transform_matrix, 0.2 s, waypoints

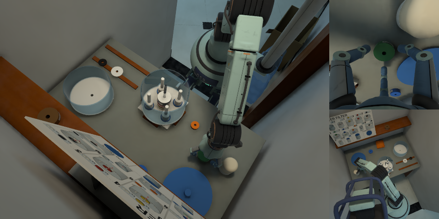R 411 224 39, 0 0 -100, 98 19 0, 70, tips 0 -43 146, 38 22 146, -37 21 146. Base. Camera 713 192 916, -36 -22 -91, -62 79 6
matrix: -0.188 0.982 0.004 0.411 0.982 0.188 -0.004 0.224 -0.005 0.003 -1.000 0.039; gripper: 0.070; thumb: 0.000 -0.043 0.146; index: 0.038 0.022 0.146; middle: -0.037 0.021 0.146
base: 0.000 0.000 0.000

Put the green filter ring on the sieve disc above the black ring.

matrix: -0.188 0.982 0.004 0.412 0.982 0.188 -0.004 0.224 -0.005 0.003 -1.000 0.020; gripper: 0.062; thumb: 0.000 -0.041 0.146; index: 0.034 0.020 0.146; middle: -0.034 0.020 0.146
